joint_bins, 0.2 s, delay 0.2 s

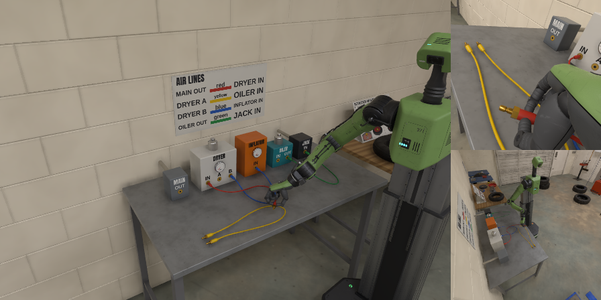R joints -22 42 115 -63 90, 407 -392 74, 30 11 -95, 54 -84 7, 2, tips 18 34 106, 19 57 108, 7 45 63, -10 43 55. Torso joints 832. Base. Camera 1336 441 986, -55 -70 -45, -79 62 0

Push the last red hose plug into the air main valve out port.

134 125 125 121 129 0 128 125 130 127 130 130 128 128 128 128 128 128 128 128 128 128
